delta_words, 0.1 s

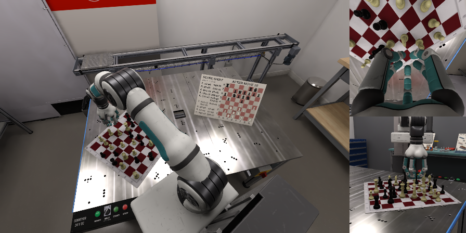R -394 777 572, 1 100 0, -81 0 58, 26, tips 0 -21 147, 20 -6 146, 12 17 145, -12 16 146, -20 -7 146. Base. Camera 902, 0 78 62, 100 0 0

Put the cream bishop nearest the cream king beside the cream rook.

R left 33 down 11 near 16 tipaway 0 open 3t500499500i502500501m501501501r499501501l499500501 B500500500
